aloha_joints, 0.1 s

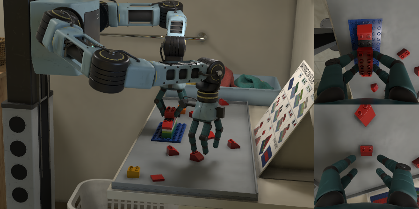R joints 68 47 -76 90 75 -88 -23, 511 -236 58, 0 0 -100, 42 91 0, 45, tips 19 -31 131, 19 31 131, -19 31 131, -19 -31 131. L joints 93 19 -105 106 -90 76 83, 386 7 84, -1 -1 -100, 100 -6 -1, 25, tips 19 17 130, 19 -24 131, -19 -22 131, -19 19 130. Torso joints 683. Base. Camera 552 -1675 559, -12 96 -26, 99 13 3
[1.631, 0.338, -1.829, 1.847, -1.569, 1.321, 1.441, 0.22, 0.019, 0.017, 0.130, 0.019, -0.024, 0.131, -0.019, -0.022, 0.131, -0.019, 0.019, 0.130, 1.189, 0.819, -1.330, 1.579, 1.310, -1.529, -0.401, 0.41, 0.019, -0.031, 0.131, 0.019, 0.031, 0.131, -0.019, 0.031, 0.131, -0.019, -0.031, 0.131, 0.683, 0.000, 0.000, 0.000]

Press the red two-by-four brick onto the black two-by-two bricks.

[1.623, 0.333, -1.835, 1.844, -1.577, 1.315, 1.445, 0.09, 0.019, -0.009, 0.116, 0.019, 0.018, 0.107, -0.019, 0.019, 0.106, -0.019, -0.020, 0.106, 1.189, 0.819, -1.330, 1.578, 1.310, -1.529, -0.402, 0.41, 0.019, -0.031, 0.131, 0.019, 0.031, 0.131, -0.019, 0.031, 0.132, -0.019, -0.031, 0.131, 0.682, 0.000, 0.000, 0.000]
